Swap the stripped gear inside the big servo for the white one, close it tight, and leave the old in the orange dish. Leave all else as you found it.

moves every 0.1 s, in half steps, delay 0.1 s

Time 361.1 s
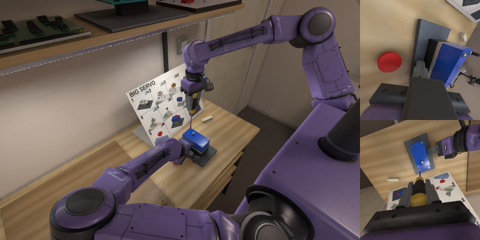C543 R513612391500600500411500454030e594534384 L513663369542577547552437557000e461581275

R499506501501662499500
R499506501501662499500
R499506501501654499500
R500506503501614499500
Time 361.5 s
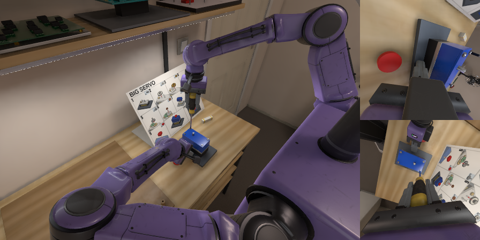C543 R513612391500600500407500537030e591531373 L513663369542577547552437557000e461581275

R500506503501568499500
R500506503
hold
hold
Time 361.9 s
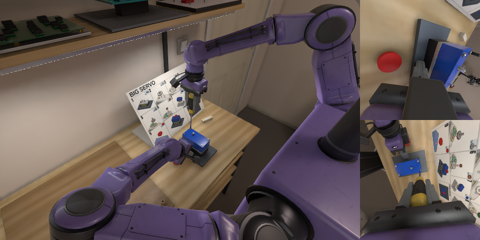C543 R513612391499600500428500569030e589530368 L513663369542577547552437557000e461581275

hold
R500494503
R500486503501492499500
R500484503501452499500e512500525
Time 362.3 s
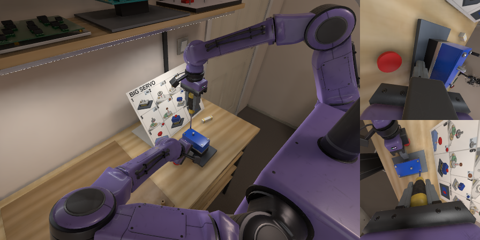C543 R513611391500600500428500570030e589530368 L513663369542577547552437557000e461581275

R500484503501406499500e518504548
R500494500500368500500e520512569
R499498501499350499500
R499500501497344500500
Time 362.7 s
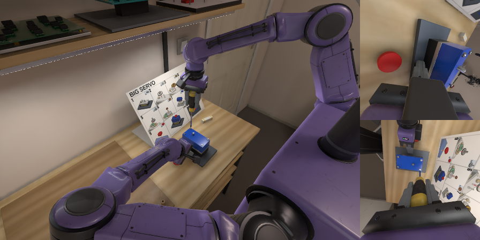C543 R513610391500600500402500520030e592531376 L513663369542577547552437557000e461581275

R499500501497342500500
R499500501499340501500e516534576
R499500501500340500500
R499500501500340500500
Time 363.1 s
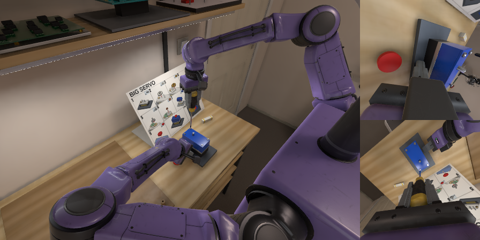C543 R513610391500600500420500440030e595536387 L513663369542577547552437558000e461581275

R499500501500340500500e507546568
R499500501500340500500
R499500501500340500500
R499500501500340500500e501554557
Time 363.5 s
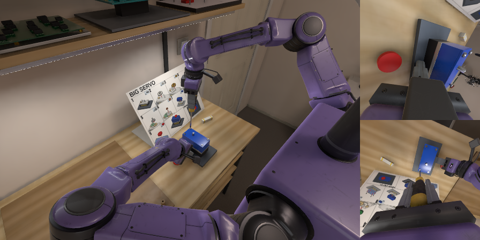C543 R513609391500600500493500400030e596543397 L513663369542577547552437558000e461581275

R500500500500340500500
R499500501500340500500
R499502501500340500500e497560544
R499500501500338500500
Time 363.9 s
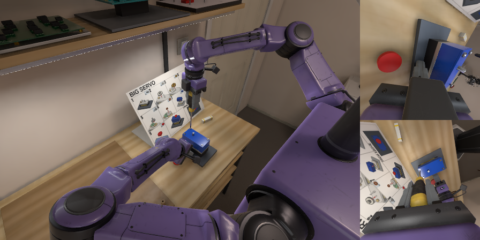C543 R513609391500600500571500430030e596551405 L513663369542577547552437557000e461581275

R499500501500338500500e492564537
R499500501500340500500
R499502501499340499500e489564529
R499502501499340499500
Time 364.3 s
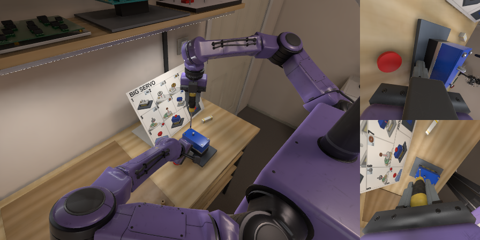C543 R513609391500600500600500508030e594560410 L513663369542577547552437557000e461581275

R499500501500340500500e486566523
R499500501499340501500
R499500501499340501500
R499502501500340500500e483564512
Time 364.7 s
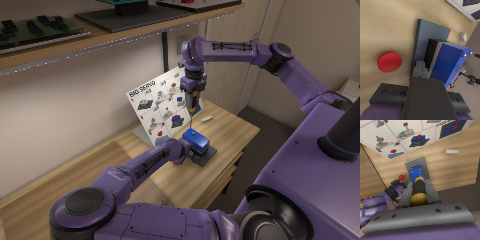C543 R513609391500600500559500580030e592570413 L513663369542577547552437558000e461581275

R500502500500338500500
R500502500500338500500e479568505
R499500501500340500500
R499500501500340500500e482550499
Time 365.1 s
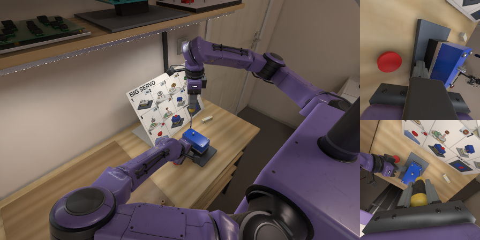C543 R513609391500600500478500597030e589580414 L513663369542577547552437557000e461581275

R499500501500348500500
R499500501500386500500
hold
R499502501
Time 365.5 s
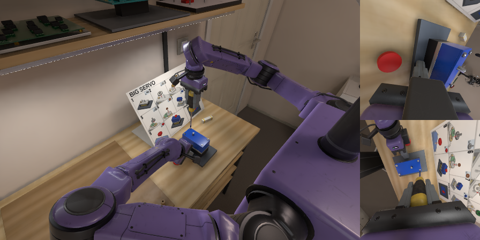C543 R513609391500600500422500562030e588586414 L513663369542577547552437557000e461581275

hold
hold
hold
R500512500
R500520500500504500500
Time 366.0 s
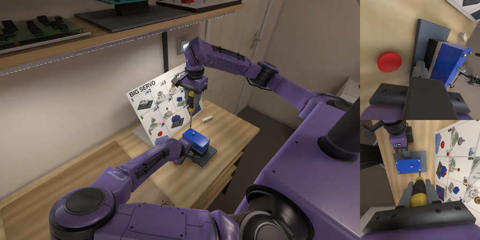C543 R513609391500600500419500559030e587586414 L513663369542577547552437557000e461581275

R500522500500534500500
R500514503500570500500
R500506503499600499500
R499506504499616499500e514460503
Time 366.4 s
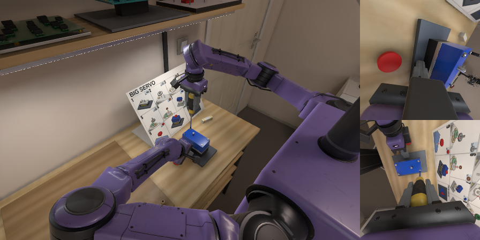C543 R513612391499600500433499574030e589585415 L513663369542577547552437557000e461581275

R499506504499622499500
R499506504499624499500
R500506503499624499500e511454497
R500506503499618499500
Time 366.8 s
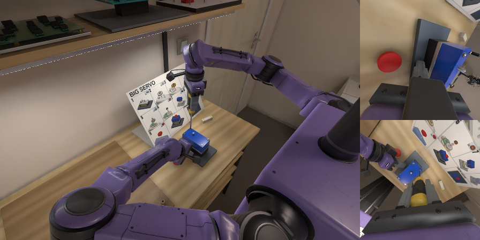C543 R513612391499600500488500599030e591578415 L513663369542577547552437557000e461581275

R499506501500590497500
hold
R499506501
R500506503499512499500
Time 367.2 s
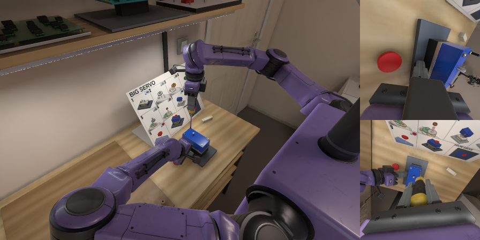C543 R513612391499600501531500595030e592573414 L513663369542577547552437557000e461581275

R500506503
hold
hold
R499504501499494499500
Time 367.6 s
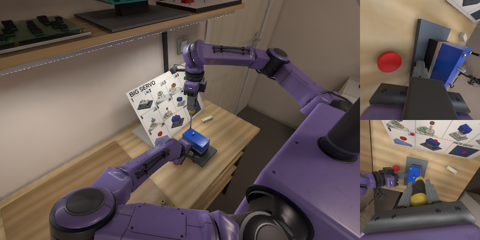C543 R513612391499600500533500594030e592573414 L513663369542577547552437557000e461581275

R499498501499484499500
R499486501499482499500
R499476501499482499500
R504476496500468500500e496500499
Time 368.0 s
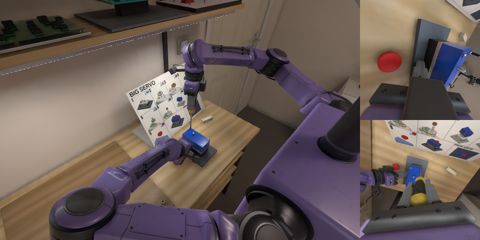C543 R513610391500600500526500597030e592573414 L513663369542577547552437557000e461581275

R513484490500446500500e497512503
R522494480500428500500e504526510
R533498471500418500500e510528513
R544498462500414500500e514526514
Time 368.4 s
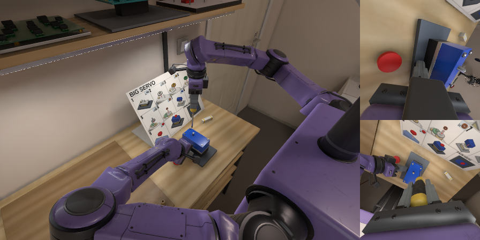C543 R516608389500600500494500600030e593575415 L513663369542577547552437557000e461581275

R551500455500412500500e517524514
R555500451500412497500e516524512
R557500449500412497500
R554500452500412497500
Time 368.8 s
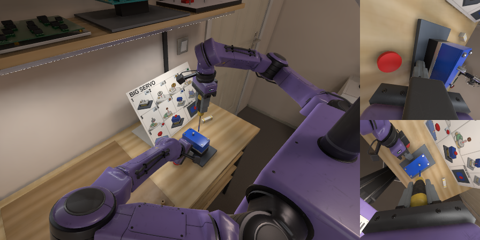C543 R524608381500600500450500586030e595579417 L513663369542577547552437557000e461581275

R549500458499412499500
R539500465500414500500
R529502475499418499500
R517502485500440500500
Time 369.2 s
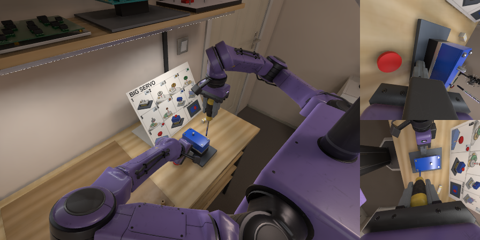C543 R531608375500600500416500555030e596583418 L513663369542577547552437557000e461581275

R507504493499464499500
hold
hold
hold
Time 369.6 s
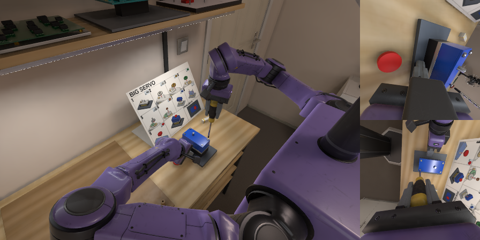C543 R532609374500600500409500541030e596585418 L513663369542577547552437557000e461581275

hold
R499512501
R499520501
R500522500
hold
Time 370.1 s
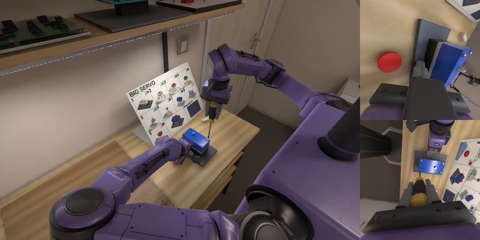C543 R532610374500600500409500541030e596587418 L513663369542577547552437557000e461581275

R500508500500500500500
hold
hold
hold
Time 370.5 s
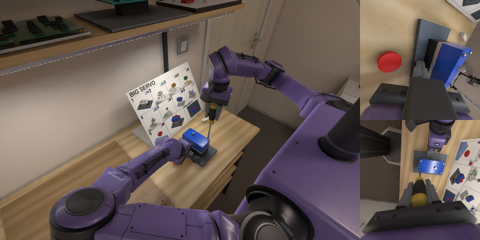C543 R532611374500600500409500541030e596587418 L513663369542577547552437557000e461581275

R500506503499548499500e504494501
R500506503499594499500
R499506504499636499500
R500506503500652497500
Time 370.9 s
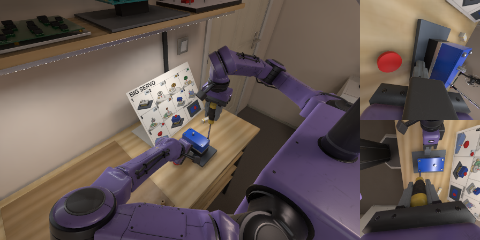C543 R532611374499600500429500570030e598584419 L513663369542577547552437557000e461581275

R500506503500660497500e525430497
R500506503500662497500
R500506503500662497500e521434490
R500506503500662497500
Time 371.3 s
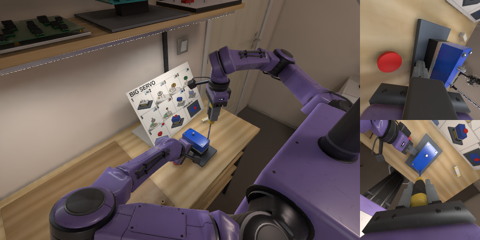C543 R532611374499600500505500600030e602573418 L513663369542577547552437557000e461581275

R500506503500664497500
R500506503499664499500e521430478
R501506501499664499500
R501506501499662499500e518436473
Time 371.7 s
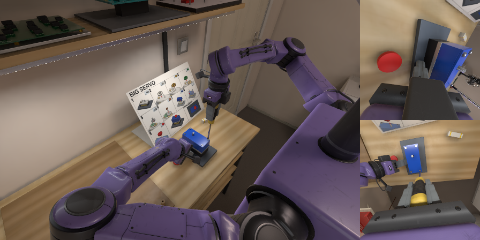C543 R532611375499600500579500561030e605562415 L513663369542577547552437557000e461581275

R501506501499662499500
R500506500499662499500e515434464
R500506500499664499500
R500506500499664499500e512434456
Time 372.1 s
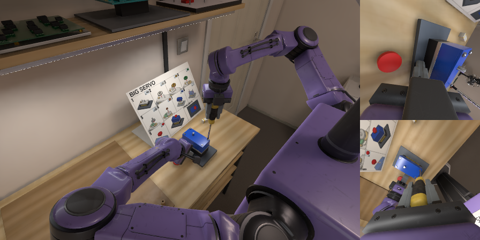C543 R532611375499600500598501480030e608551410 L513663369542577547552437557000e461581275

R500506500499664499500
R500506500499662499500e509438447
R499506501499662499500
R500506500499662499500e507440438
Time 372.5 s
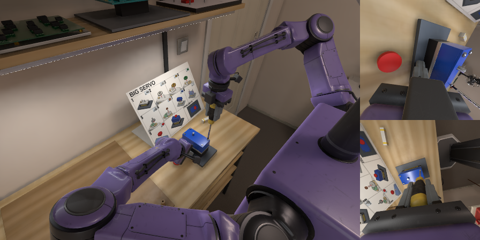C543 R532611374500600500549500413030e610541402 L513663369542577547552437557000e461581275

R499506501499664499500
R500506500500664500500e503442425
R499506501500664500500
R499506501500664500500
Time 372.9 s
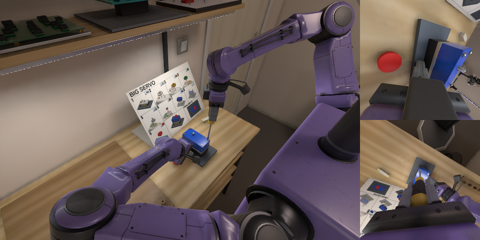C543 R532611374500600500466500406030e611532391 L513663369542577547552437557000e461581275

R499506501500664500500e494456420
R499506501500664500500e495472445
R499506501500664500500e495486470
R499506504500662500500e495494482
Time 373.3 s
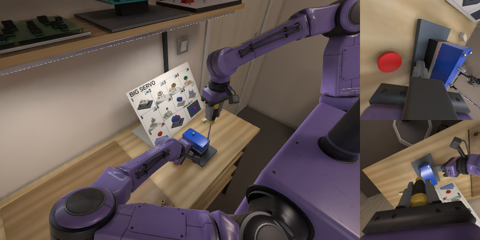C543 R532611374500600500407500464030e610526381 L513663369542577547552437557000e461581275

R499506504500662500500e495490470
R499506504500654500500
R500506503501616499500
R500506503501570499500
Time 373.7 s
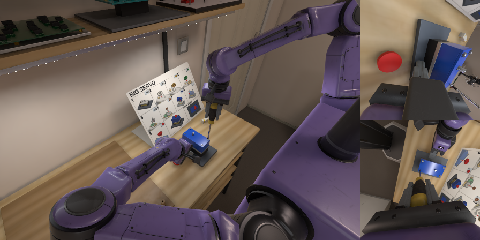C543 R532611374500600500409500542030e609524375 L513663369542577547552437557000e461581275

hold
hold
hold
hold
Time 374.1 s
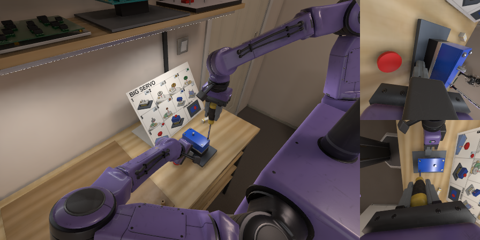C543 R532611374500600500416500554030e609524373 L513663369542577547552437557000e461581275

R500494503
R500486503501492499500e507500507
R501484501501452499500e509510537
R500486500500406500500e512530583
R499494501500368500500e509544606
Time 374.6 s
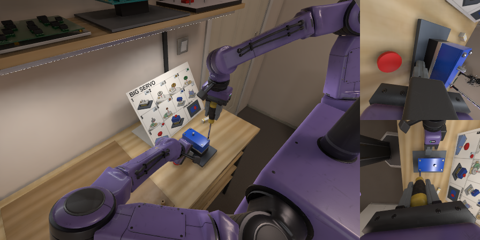C543 R532609374500600500410500544030e610525377 L513663369542577547552437557000e461581275

R497498503499350501500
R499500504500344500500e502556596
R499500501500342500500
R499500501500340500500
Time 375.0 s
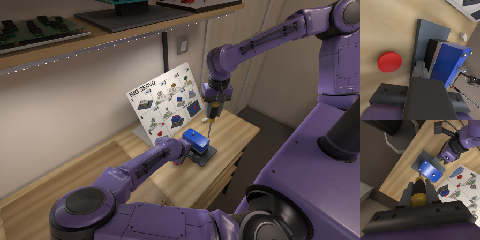C543 R532609374500600500405500468030e611533393 L513663369542577547552437558000e461581275

R499500501499340499500
R499500501499340499500
R499500501500340500500e489560558
R499500501500340500500
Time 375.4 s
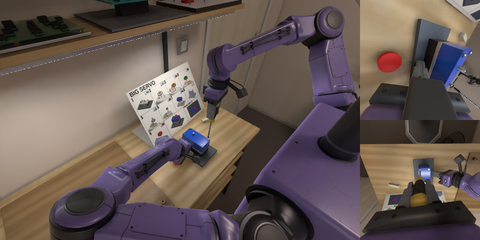C543 R532609374500600500462500407030e610541402 L513663369542577547552437558000e461581275

R499500501500340500500e487568554
R499500501500340500500
R499500501500340500500e483572544
R499500501500340500500
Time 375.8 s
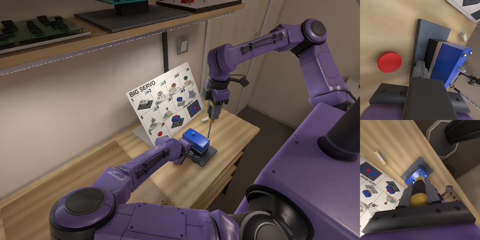C543 R532609374500600500545500411030e608552410 L513663369542577547552437557000e461581275

R499502501500340500500e480572536
R499502501500340500500
R499502501500340500500e478572529
R499500501500340500500
